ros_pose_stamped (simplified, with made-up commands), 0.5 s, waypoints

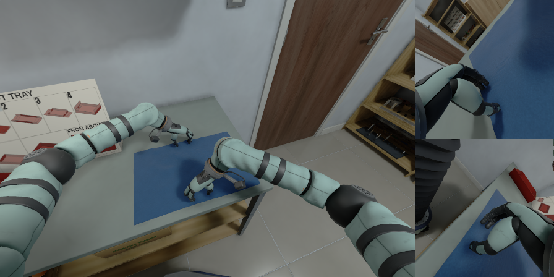R 396 79 798, 0 0 -100, -45 89 0, 40, tips 13 13 104, 18 66 105, 3 66 105. L 617 195 798, 0 -1 -100, -46 89 -1, 41, tips 13 -13 105, 18 -66 105, 3 -66 105. Base. Head 8 36. Camera 178 13 1314, 68 11 -73, 14 -99 -3
right_pose: {position: {x: 0.3963, y: 0.0792, z: 0.7977}, orientation: {x: 0.232, y: -0.973, z: -0.002, w: 0.000}}
right_gripper: {position: 0.0398}
right_thumb: {thumb_x: 0.0130, thumb_y: 0.0134, thumb_z: 0.1039}
right_index: {index_x: 0.0177, index_y: 0.0657, index_z: 0.1050}
right_middle: {middle_x: 0.0034, middle_y: 0.0659, middle_z: 0.1047}
left_pose: {position: {x: 0.6174, y: 0.1955, z: 0.7982}, orientation: {x: -0.235, y: 0.972, z: -0.003, w: 0.000}}
left_gripper: {position: 0.0405}
left_thumb: {thumb_x: 0.0129, thumb_y: -0.0127, thumb_z: 0.1047}
left_index: {index_x: 0.0179, index_y: -0.0658, index_z: 0.1052}
left_middle: {middle_x: 0.0035, middle_y: -0.0659, middle_z: 0.1052}
base: {forward: 0.0000, left: 0.0000, turn_left: 0.000}
head: {pan: 0.138, tilt: 0.629}

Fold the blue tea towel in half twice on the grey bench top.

right_pose: {position: {x: 0.3960, y: 0.0812, z: 0.7897}, orientation: {x: 0.232, y: -0.973, z: -0.002, w: 0.000}}
right_gripper: {position: 0.0402}
right_thumb: {thumb_x: 0.0131, thumb_y: 0.0131, thumb_z: 0.1040}
right_index: {index_x: 0.0177, index_y: 0.0660, index_z: 0.1053}
right_middle: {middle_x: 0.0034, middle_y: 0.0666, middle_z: 0.1053}
left_pose: {position: {x: 0.6157, y: 0.1932, z: 0.7902}, orientation: {x: -0.237, y: 0.972, z: -0.001, w: -0.002}}
left_thumb: {thumb_x: 0.0128, thumb_y: -0.0130, thumb_z: 0.1043}
left_index: {index_x: 0.0175, index_y: -0.0658, index_z: 0.1053}
left_middle: {middle_x: 0.0035, middle_y: -0.0650, middle_z: 0.1051}
